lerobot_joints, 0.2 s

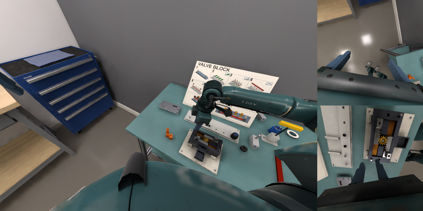R joints 64 63 -75 121 -104 89 -11, 376 -255 956, 0 0 -100, -92 38 0, 31. L joints -3 119 17 111 -69 81 -134, 403 400 1210, 24 8 -97, 34 -94 0, 110. Torso joints 464. Base. Head -10 45. Camera 109 -14 1395, 70 -12 -71, -17 -98 0
{"right_j1.pos": 63.8, "right_j2.pos": 62.8, "right_j3.pos": -74.6, "right_j4.pos": 121.1, "right_j5.pos": -104.4, "right_j6.pos": 88.9, "right_j7.pos": -10.7, "right_grip.pos": 28, "left_j1.pos": -2.5, "left_j2.pos": 118.6, "left_j3.pos": 16.6, "left_j4.pos": 110.6, "left_j5.pos": -69.2, "left_j6.pos": 81.1, "left_j7.pos": -133.5, "left_grip.pos": 100, "t1.pos": 464.4, "forward.pos": 0.0, "left.pos": 0.0, "turn_left.pos": 0.0, "pan.pos": -10.1, "tilt.pos": 45.0}

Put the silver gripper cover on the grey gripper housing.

{"right_j1.pos": 65.6, "right_j2.pos": 59.8, "right_j3.pos": -73.7, "right_j4.pos": 117.7, "right_j5.pos": -103.2, "right_j6.pos": 91.0, "right_j7.pos": -10.2, "right_grip.pos": 50, "left_j1.pos": -2.6, "left_j2.pos": 118.6, "left_j3.pos": 16.7, "left_j4.pos": 110.6, "left_j5.pos": -69.2, "left_j6.pos": 81.1, "left_j7.pos": -133.5, "left_grip.pos": 100, "t1.pos": 464.4, "forward.pos": 0.0, "left.pos": 0.0, "turn_left.pos": 0.0, "pan.pos": -10.0, "tilt.pos": 45.0}
